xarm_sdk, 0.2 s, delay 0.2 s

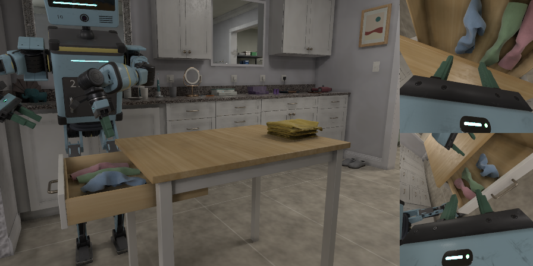R 510 -239 890, 10 83 -55, 88 -33 -34, 43. L 610 0 837, 22 21 -95, -97 0 -23, 60. Base. Camera 1630 -150 1017, -87 45 -18, 46 89 -1
right.set_servo_cartesian([509.9, -239.3, 890.1, -148.6, -49.6, 44.7])
right.set_gripper_position(331)
left.set_servo_cartesian([610.1, 0.0, 836.5, -166.5, 12.0, -87.4])
left.set_gripper_position(463)
base.move(0.0, 0.0, 0.0)

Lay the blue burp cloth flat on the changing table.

right.set_servo_cartesian([509.9, -239.0, 890.2, -148.6, -49.6, 44.7])
right.set_gripper_position(327)
left.set_servo_cartesian([613.5, -0.7, 813.0, -165.7, 10.0, -87.7])
left.set_gripper_position(398)
base.move(0.0, 0.2, 0.0)
